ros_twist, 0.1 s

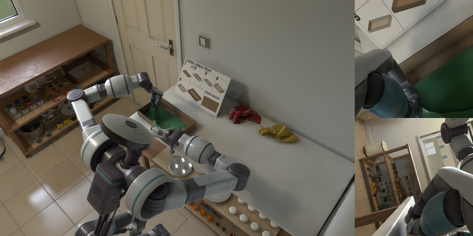R 520 293 828, 39 62 -68, -56 74 36, 0, tips 21 49 154, 30 61 154, 6 64 155. L 672 473 868, -29 2 -96, -96 4 29, 0, tips 21 -45 154, 30 -63 155, 6 -62 154. Base. Camera -260 -816 2293, 47 53 -71, 71 -70 -6

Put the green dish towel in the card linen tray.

right_twist: {linear: {x: -0.017, y: 0.001, z: 0.042}, angular: {x: -0.11, y: 0.14, z: 0.00}}
right_gripper: {position: 0.000}
right_thumb: {thumb_x: 0.000, thumb_y: 0.000, thumb_z: 0.000}
right_index: {index_x: 0.000, index_y: 0.000, index_z: 0.000}
right_middle: {middle_x: 0.000, middle_y: 0.000, middle_z: 0.000}
left_twist: {linear: {x: 0.000, y: 0.000, z: 0.000}, angular: {x: 0.00, y: 0.00, z: 0.00}}
left_gripper: {position: 0.000}
left_thumb: {thumb_x: 0.000, thumb_y: 0.000, thumb_z: 0.000}
left_index: {index_x: 0.000, index_y: 0.000, index_z: 0.000}
left_middle: {middle_x: 0.000, middle_y: 0.000, middle_z: 0.000}
cmd_vel: {linear: {x: 0.000, y: 0.000}, angular: {z: 0.00}}
